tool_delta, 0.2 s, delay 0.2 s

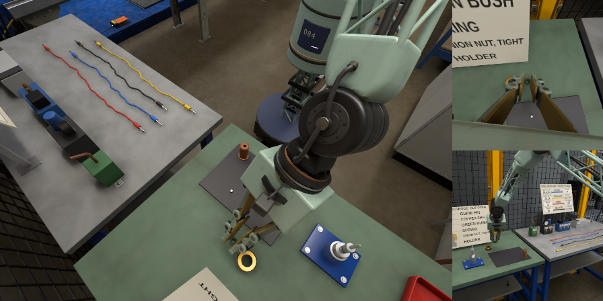R 22 517 83, -39 87 -28, -57 1 82, 17. Camera 588, 0 85 53, 100 0 0

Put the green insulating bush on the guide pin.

R466445426504499492496
